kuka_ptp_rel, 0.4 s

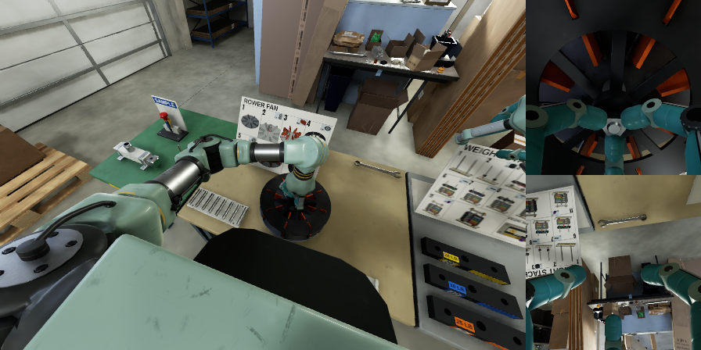R joints 94 58 -60 122 124 -134 60, 506 -319 438, 56 -10 -82, 60 73 32, 60, tips 0 -38 146, 33 19 146, -33 19 146. L joints 63 15 -76 102 110 -126 -93, 437 17 117, -1 0 -100, 78 -63 -1, 15, tips 0 16 132, 13 -7 132, -13 -6 133. Torso joints 427. Base. Head 19 52. Camera 97 22 675, 57 20 -79, 33 -94 0

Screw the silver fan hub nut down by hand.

R: PTP_REL {A1 -0.08, A2 -0.01, A3 0.06, A4 -0.11, A5 -0.06, A6 0.02, A7 -0.13}
R: GRIP(60.9)
L: PTP_REL {A1 -1.02, A2 -0.26, A3 1.47, A4 0.09, A5 0.30, A6 -1.93, A7 -10.70}
L: GRIP(24.6)
L: SET_thumb({thumb_x 0.0, thumb_y 7.1, thumb_z 1.6})
L: SET_index({index_x 7.1, index_y -4.0, index_z 1.7})
L: SET_middle({middle_x -8.3, middle_y -4.0, middle_z 1.5})
